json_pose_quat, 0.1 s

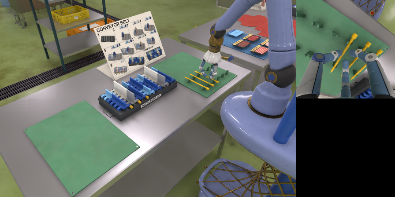R 400 -64 44, 0 0 -100, 0 100 0, 23, tips 0 -19 146, 17 10 146, -17 10 146. Base. Camera -133 914 725, 56 -54 -62, -69 -72 0
{"arm": {"position": [0.400, -0.064, 0.044], "rotation": [0.001, 0.002, 1.000, 0.002], "gripper": 0.023, "thumb": [0.000, -0.019, 0.146], "index": [0.017, 0.010, 0.146], "middle": [-0.017, 0.010, 0.146]}, "base": [0.000, 0.000, 0.000]}

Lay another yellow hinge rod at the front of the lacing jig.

{"arm": {"position": [0.401, -0.064, 0.034], "rotation": [0.002, 0.002, 1.000, -0.004]}}
